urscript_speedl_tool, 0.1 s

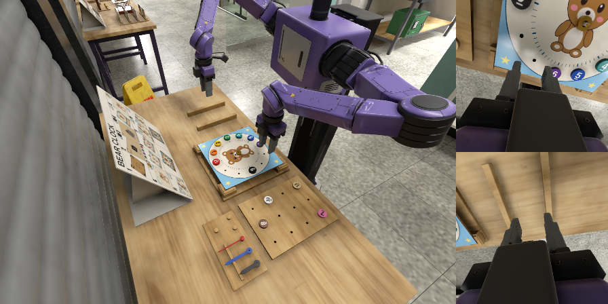R -102 512 857, 0 100 0, -47 0 88, 40. L 134 565 562, -1 100 1, -60 -1 80, 37. Base. Camera 646, -1 73 69, 100 2 0

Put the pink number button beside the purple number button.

speedl(in_tool([0.000, 0.000, 0.000, 0.00, 0.00, 0.00]), a=5) # right
rq_move(146) # right
speedl(in_tool([0.040, -0.231, 0.011, -0.03, -0.01, -0.37]), a=5) # left
rq_move(154) # left
set_base([0.000, 0.000, 0.00])
